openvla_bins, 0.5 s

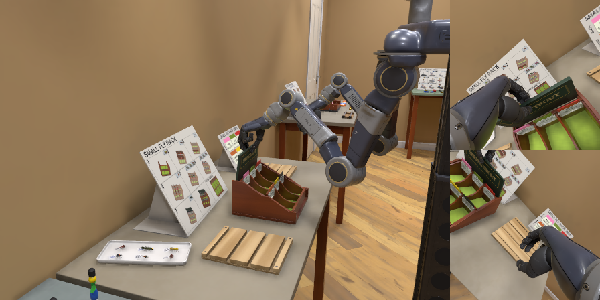R 359 -81 1642, 0 96 26, -99 -2 10, 24, tips 15 27 124, 24 66 125, 7 66 125, -10 40 66, -21 39 59. L 87 -3 1397, -16 93 32, 93 25 -27, 3, tips 15 -37 124, 23 -54 126, 6 -55 125, -10 -43 56, -22 -42 51. Base. Camera 576, 0 -96 -26

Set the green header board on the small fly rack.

128 128 128 128 128 128 63 128 128 128 128 128 128 128 128 128 128 128 128 128 128 128 123 140 134 123 132 114 0 127 132 130 129 126 130 128 126 129 128 128 128 128 128 128 128 128 128
